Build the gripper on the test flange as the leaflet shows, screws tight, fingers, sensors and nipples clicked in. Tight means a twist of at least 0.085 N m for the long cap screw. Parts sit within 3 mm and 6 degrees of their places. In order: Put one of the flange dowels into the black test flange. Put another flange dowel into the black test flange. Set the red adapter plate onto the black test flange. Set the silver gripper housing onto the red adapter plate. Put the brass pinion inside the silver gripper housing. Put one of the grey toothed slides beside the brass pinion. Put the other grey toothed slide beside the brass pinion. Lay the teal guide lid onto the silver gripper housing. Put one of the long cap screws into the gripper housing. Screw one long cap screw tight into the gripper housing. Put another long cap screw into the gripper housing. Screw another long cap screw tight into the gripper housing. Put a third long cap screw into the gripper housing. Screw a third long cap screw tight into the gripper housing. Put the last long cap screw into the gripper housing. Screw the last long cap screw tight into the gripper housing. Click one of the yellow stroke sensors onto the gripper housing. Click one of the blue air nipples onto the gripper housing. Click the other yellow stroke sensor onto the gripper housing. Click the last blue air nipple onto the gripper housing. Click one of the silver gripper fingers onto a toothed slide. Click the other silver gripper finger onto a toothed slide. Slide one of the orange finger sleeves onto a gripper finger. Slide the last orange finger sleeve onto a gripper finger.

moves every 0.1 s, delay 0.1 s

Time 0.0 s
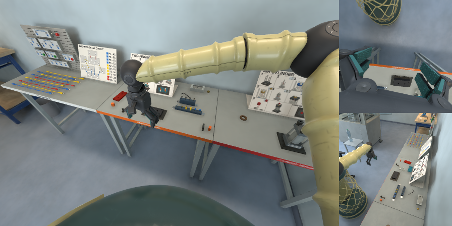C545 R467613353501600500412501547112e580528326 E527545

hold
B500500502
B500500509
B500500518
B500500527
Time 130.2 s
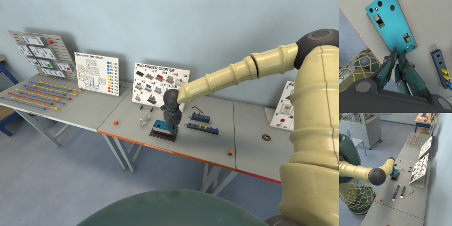C545 R501651368501600500593499536008e605537353 E494545

hold
R500500501500500501514
R500500501500500501506
hold
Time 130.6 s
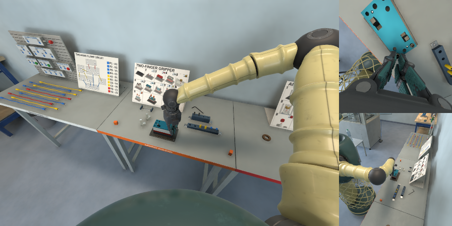C545 R501651368501600500594499534008e605537353 E494545

hold
R500500500500496500500
R502500501500479499500
R504500502500462499500
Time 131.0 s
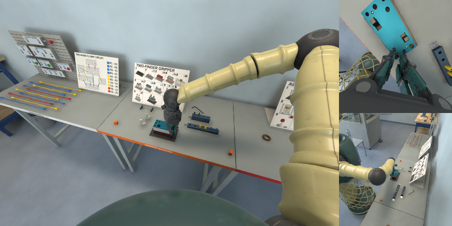C545 R501652368501600500591499540014e606538353 E494545

R505500504500454500505
R505500505500454500486e508507498
R503500504500469500500
R501500502500488500500
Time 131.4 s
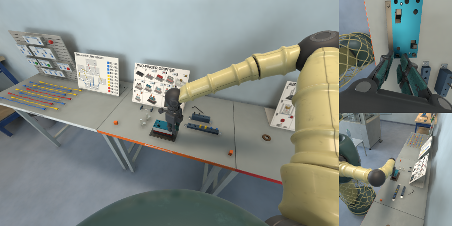C545 R503651370501600500548499588010e608540352 E494545

hold
hold
hold
R499500498500513500500
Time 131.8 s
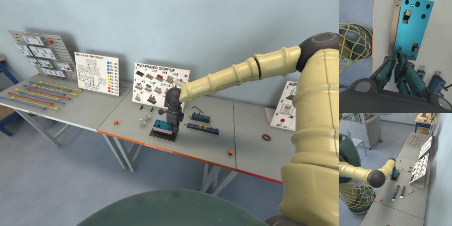C545 R503651370501600500543500590008e608540352 E494545

R498500497500526500500
R496500496500535500500
R495500496500540500500
R495501497500537500500e495498502
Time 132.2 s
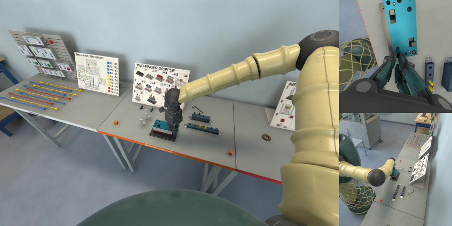C545 R502651369501600500581499559009e606537352 E494545

R496501498500530500500e497500502
R498501499500517500500
hold
hold
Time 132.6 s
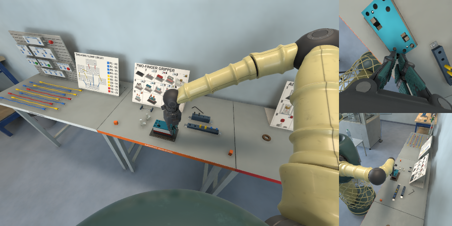C545 R501652368501600500594499534008e605537353 E494545

R500500500500500500514
R500500500500500500510
hold
hold
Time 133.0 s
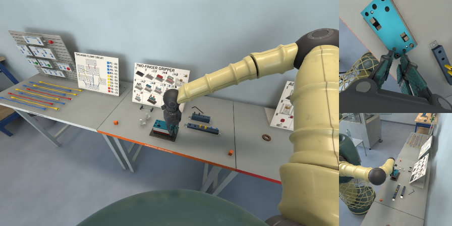C545 R501652368501600500594499534018e605537353 E494545

hold
R499496500
R500492500
R501485500
R504480502
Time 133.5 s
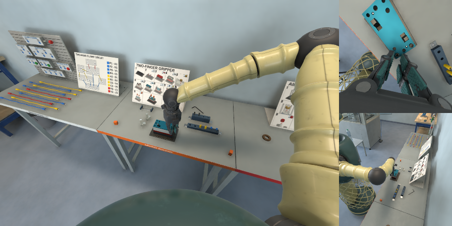C545 R501649368501600500594499534018e606535351 E494545

R514481509500501500500
R524486517500502500503
R535491524499503500500
R542496529500504500500e533508482
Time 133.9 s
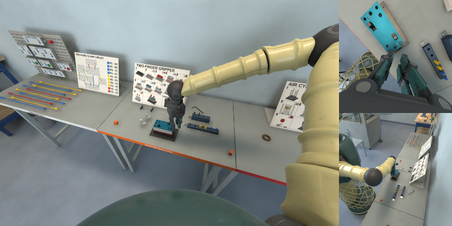C545 R509642373501600500595499532021e616533345 E494545

R545500531500504499500e533510482
R545503531500503499504
R544507531500503499500
R543509531500504499500
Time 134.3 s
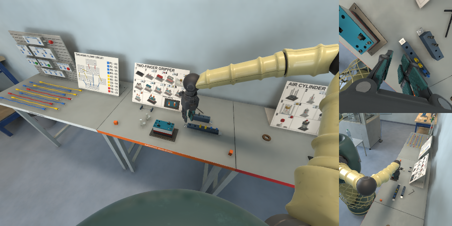C545 R529642387501600500596499527025e629538337 E494545

R541511529501504500500
R538513526501503500500
R529510519501502499500
R517507512500502499506
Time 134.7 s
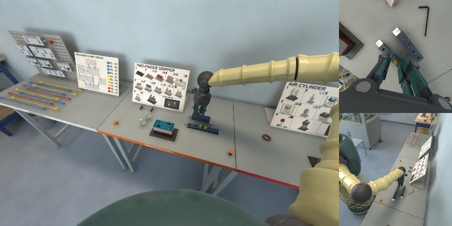C545 R545647397500600500597500522025e634542334 E494545

R507503505
hold
R499499500501500499496
R499500500
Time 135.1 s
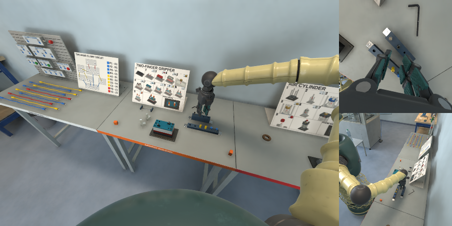C545 R550648401501600500598499521031e636543333 E494545

hold
hold
hold
R499503501
R498506504500500501494
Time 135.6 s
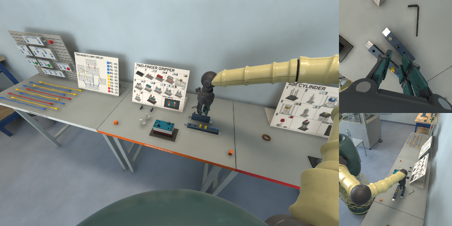C545 R550649401502600500598498521027e635543334 E494545

R498511506
R498515506
R498516505e497510506
R499513503501499500500
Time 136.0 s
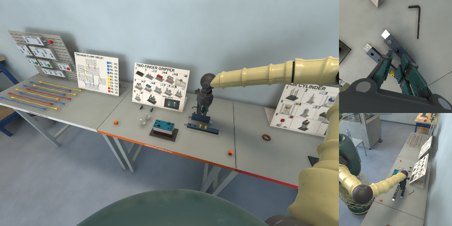C545 R549653403501600500598499521021e634545335 E494545

R500508501
R499505499500500500503
R499502499500500500503
R499500500500500500495
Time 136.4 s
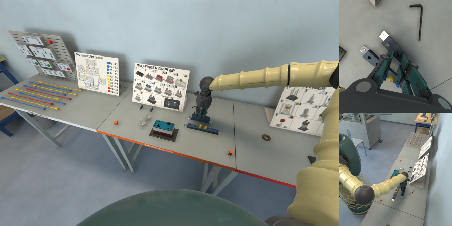C545 R549658404501600500598499521024e633548337 E494545

hold
R500499500500500500479
hold
hold
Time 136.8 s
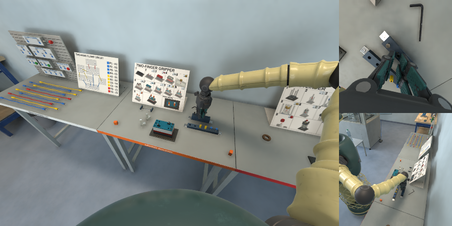C545 R549658404501600500598499521009e633548337 E494545

hold
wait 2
R499496499
R499490499
R499483499
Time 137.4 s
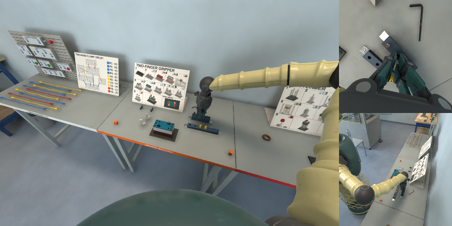C545 R549657404501600500598499521008e634547336 E494545

R500478500
R500474500
R499473500
R499473500500499500500
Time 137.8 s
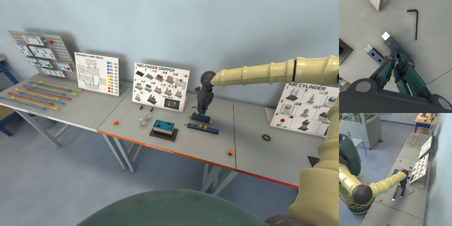C545 R549647404501600500598499521008e635542333 E494545

R496474500500497500500
R488477497500491500500
R478481496500482499500
R467486494499473499500
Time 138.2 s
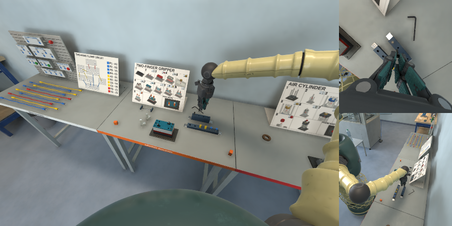C545 R546636403500600501595499532008e633538333 E494545

R459490492499467500500e480498516
R456493491500465500500e479500517
R456495492500464501500
R456496492500464501500
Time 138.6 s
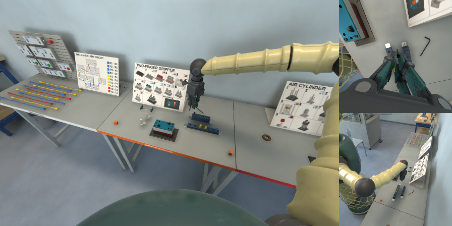C545 R528632400501600500567499574008e623537341 E494545

R456499492500464500500
R456500492500464500500
R457501492500464500500
R457504491500464500500
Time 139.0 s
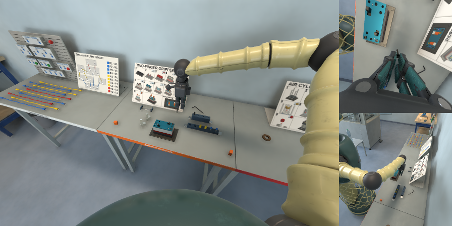C545 R509631397501600500518500598008e610536350 E494545

R457506491500465500500
R458506492500466500500e470510517
R462507493500468500500
R472506495500476501500
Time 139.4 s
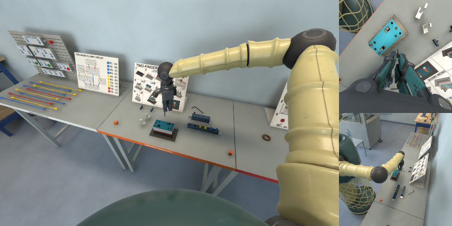C545 R492634394501600500471500596008e599539356 E494545

R482504496500485501500
R492501498500493500500
R498501499500498500500
hold
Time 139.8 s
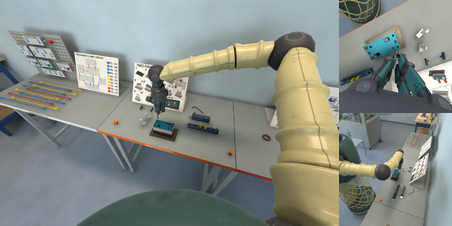C545 R483636393501600500447500585008e592541359 E494545

R500500500
hold
R498500499
R497502498500500501500
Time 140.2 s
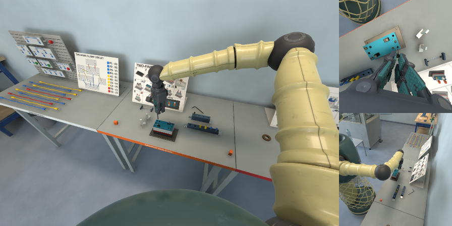C545 R483636393501600500447500585008e592541359 E494545

R497504498
R498506498500500501500
R498507499
R499507500
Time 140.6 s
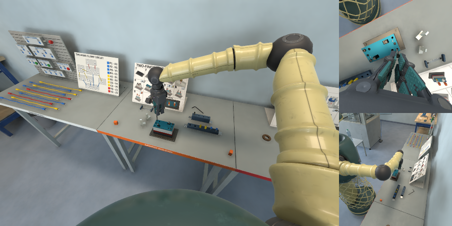C545 R482638392500600500447500585008e592542360 E494545

R500508500
R500510500
R500513500
R499514500
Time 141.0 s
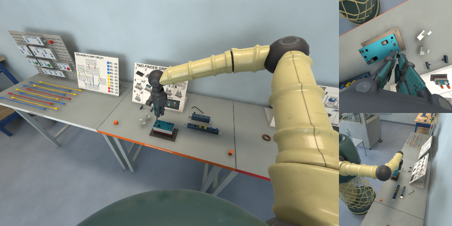C545 R482643392499600500447500585008e591545361 E494545

R499515500
R500514500
R500512499
R500509499
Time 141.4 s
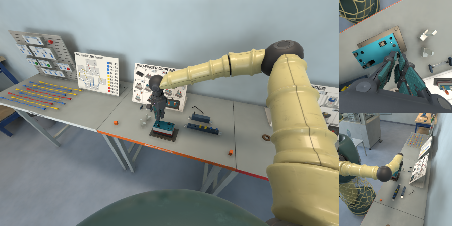C545 R482649392499600500447500585008e590548362 E494545

R500507500
R499506500
R499505500
hold
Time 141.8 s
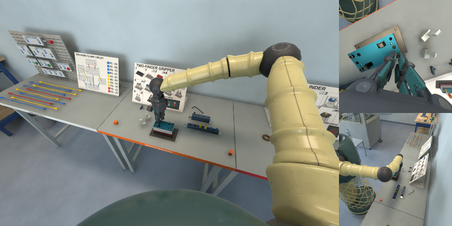C545 R482652392499600500447499585009e590549362 E494545

R500502500
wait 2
R501502498500514500500
R502502496500529500500
R502501495500534500500e500497499
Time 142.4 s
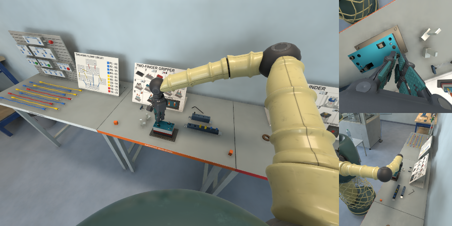C545 R482652392499600500460499592008e590548362 E494545

R501501495500532500514e501497499
R500501497500520500504
R500501499
R502500502499501499500
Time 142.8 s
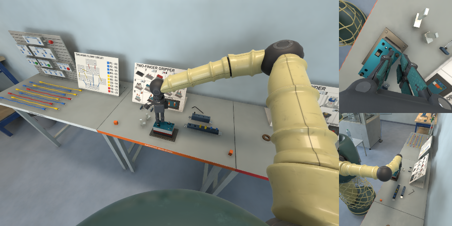C545 R483652390499600501496499600015e590547362 E494545

R503498505
R495498504
R487498502
R487499497
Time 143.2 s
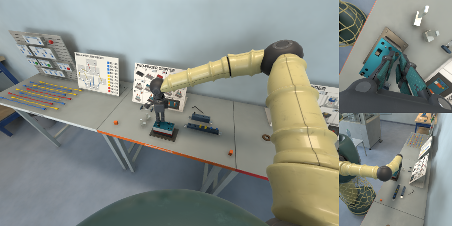C545 R482651391500600500495500600014e587547363 E494545

R495499493
R508499494
R517499498
R514499500
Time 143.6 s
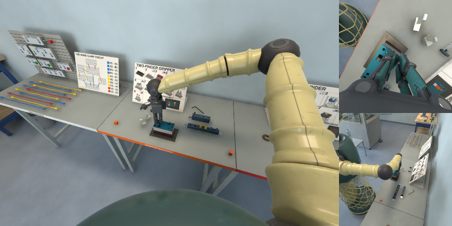C545 R482651389500600501496499600014e590546361 E494545

R506499502
R500500502
hold
hold
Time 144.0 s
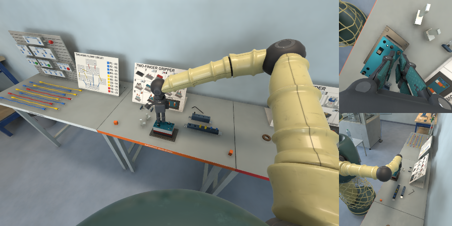C545 R484651390500600500496500600013e591547361 E494545

R500500500
hold
hold
R500499500
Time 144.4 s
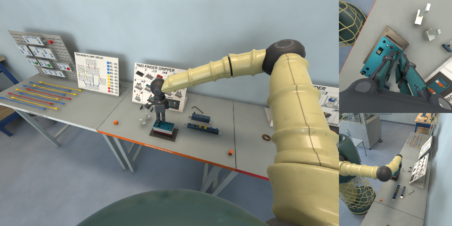C545 R484652390500600500496500600013e591547361 E494545

hold
R500499502
R498499504
R490500503
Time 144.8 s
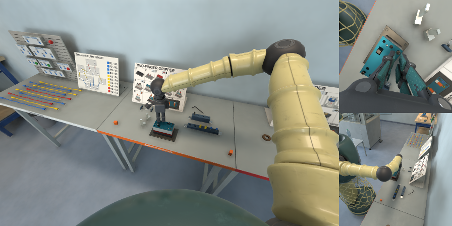C545 R484651390500600500496500600013e591547361 E494545

R483500502
R486500497
R496500493
R508499494
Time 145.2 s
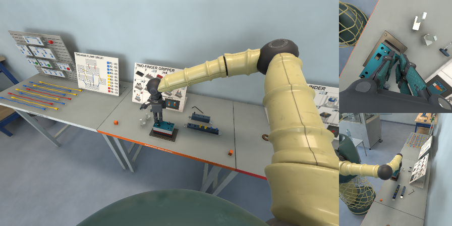C545 R480651389501600500496500600013e587546362 E494545

R516499498
R513500503
R504500507
R491500506
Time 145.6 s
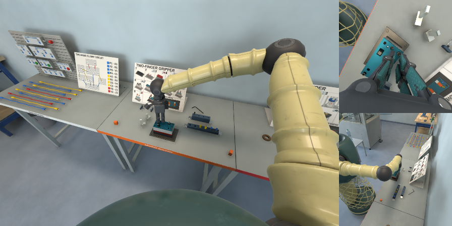C545 R484651390500600501496499600013e590546362 E494545

R483500502
R486500497e489503504
R496500493
R509500494
